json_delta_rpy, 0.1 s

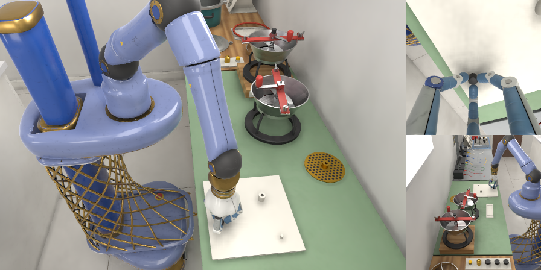R 317 -366 27, 0 -2 -100, 60 -80 1, 18, tips 0 -19 144, 14 8 143, -14 8 143. Base. Camera 234 -757 755, 6 71 -70, 100 -9 -1

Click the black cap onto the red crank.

{"arm": {"grip": 0.16, "thumb": {"thumb_x": 0.0, "thumb_y": -7.9, "thumb_z": 2.9}, "index": {"index_x": 10.1, "index_y": 6.7, "index_z": 4.5}, "middle": {"middle_x": -11.0, "middle_y": 5.7, "middle_z": 4.5}}}
